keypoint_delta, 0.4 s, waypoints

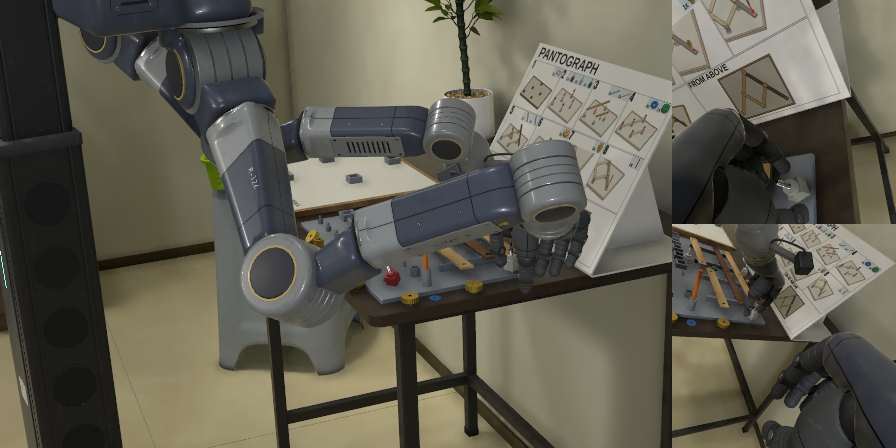R 198 500 1230, -8 95 30, 34 -26 90, 20, tips 15 30 124, 21 64 126, 4 64 125, -12 65 122, -28 67 109. L 222 591 1536, 0 100 0, -72 0 -69, 18, tips 15 -23 125, 15 -69 125, 6 -43 74, -10 -40 66, -22 -39 60. Base. Camera 629, -2 33 94, 100 6 0

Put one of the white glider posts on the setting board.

R500500500t500499500i500500500m500501500r500500500l500500500 L501506501503500502496500496t500500500i500500500m500500500r500500499l501500500 B500500500
